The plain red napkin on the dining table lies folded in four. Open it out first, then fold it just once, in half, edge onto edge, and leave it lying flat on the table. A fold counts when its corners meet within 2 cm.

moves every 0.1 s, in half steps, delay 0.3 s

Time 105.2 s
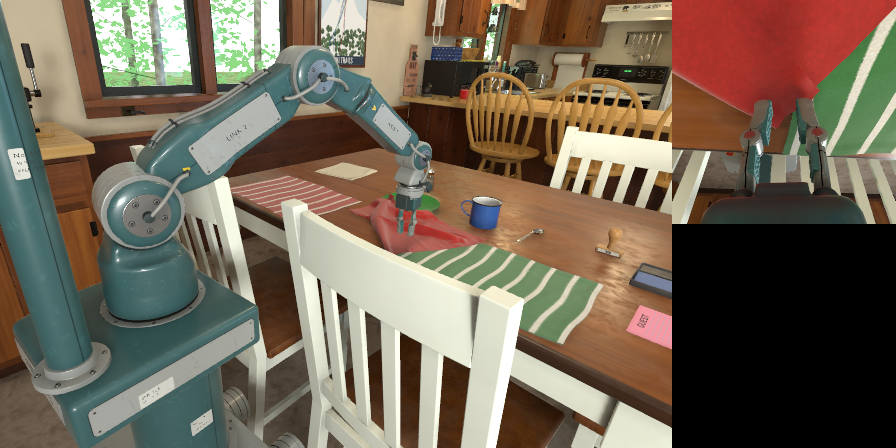C523 R549601488500600500577500436019

R494516489
R489534483
R491536486
R495526491
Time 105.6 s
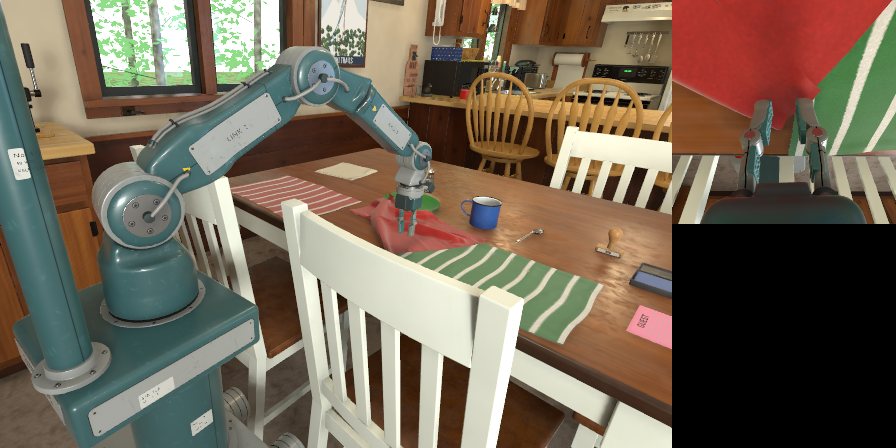C523 R549602488500600500575499434019

R498520495
R499516497
R499508497
hold
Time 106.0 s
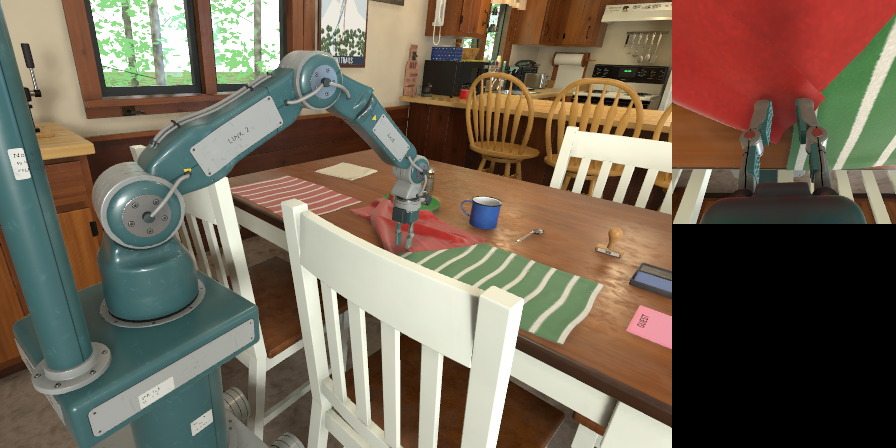C523 R547609485500600500575500434019

R498502499
hold
R498500499501500503481
R498500499501504503500
R498500499500506500500
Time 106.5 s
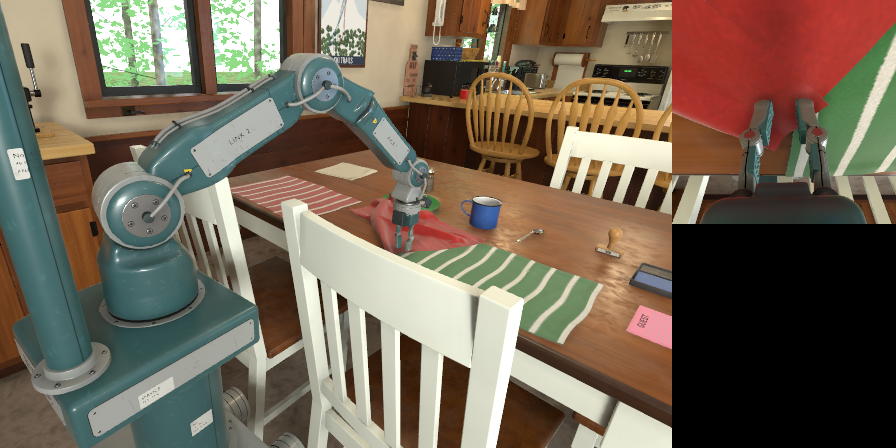C523 R547611485501600500575499434019

R496498499500502500500
R496498499500496500500
R498498499500492500500
R498498499500492500500
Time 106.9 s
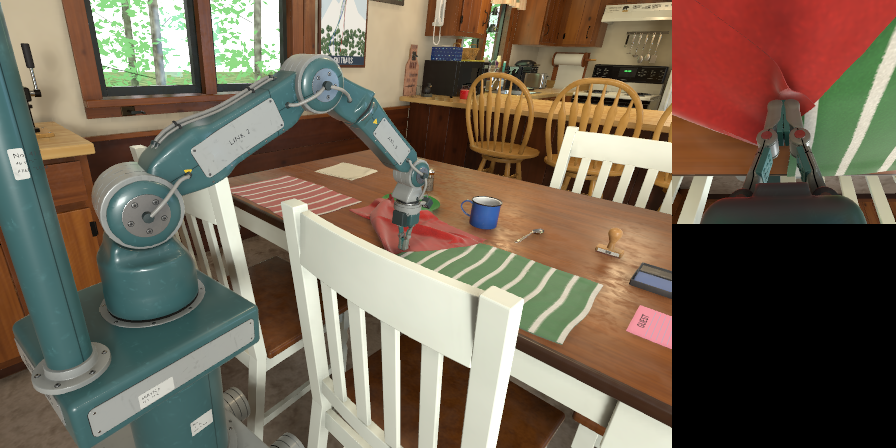C523 R547611485500600500573500432000

R498496499500498500500
R498496499500504500500
R500490500
R500482500500502500500
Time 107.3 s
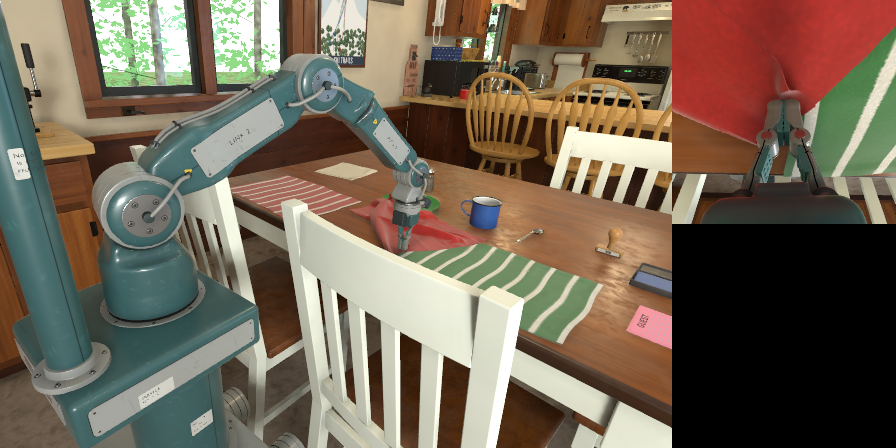C523 R547611485500600500576500435000

R498472499
R499470497
R499478497
hold
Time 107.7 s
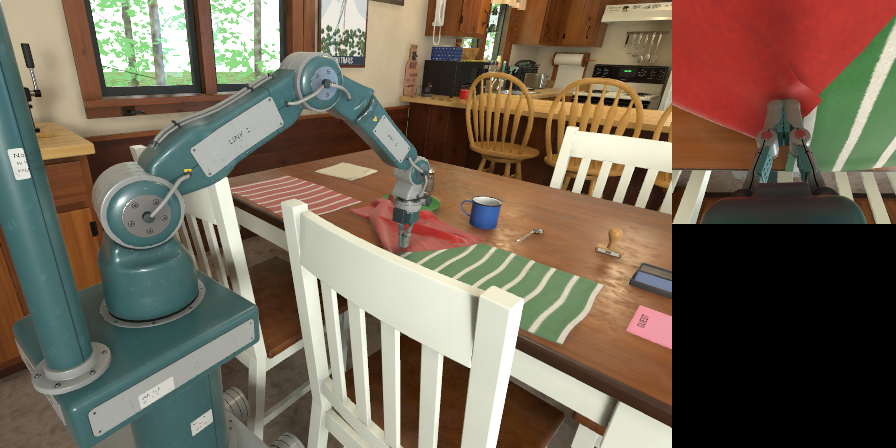C523 R547609485500600500575500434000

hold
hold
R497508501496500494519
R497516503492500488500
R497516501
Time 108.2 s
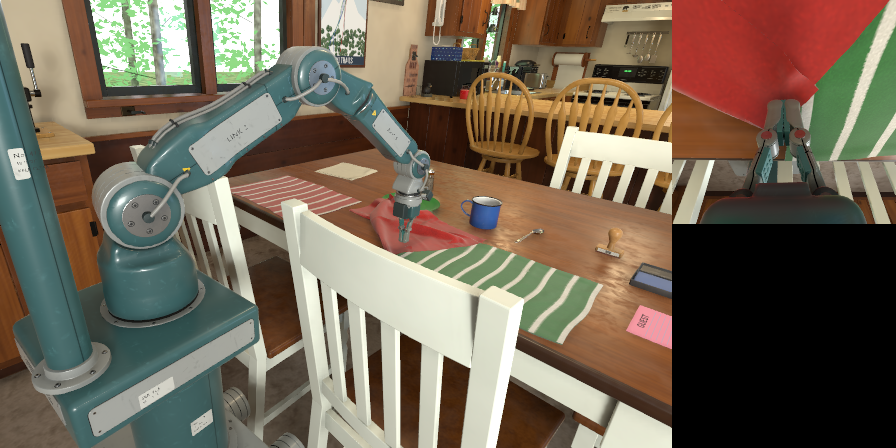C523 R547606485500600500575500434000

R498512499497500497500
R498512499
R497510501
R498506499
